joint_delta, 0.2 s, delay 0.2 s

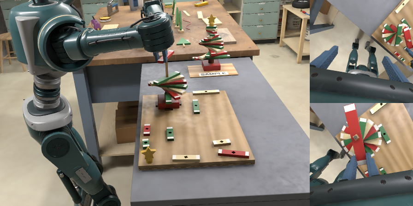R joints 107 53 -97 124 -85 77 29, 404 -157 250, 18 17 -97, 66 -75 0, 23. L joints 114 30 -75 95 -65 113 -107, 401 112 431, 0 0 -100, 0 -100 0, 110. Torso joints 460. Base. Camera -139 -1273 708, 36 81 -47, 90 -44 -7

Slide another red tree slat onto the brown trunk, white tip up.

R434498434510395424521490 B500500500
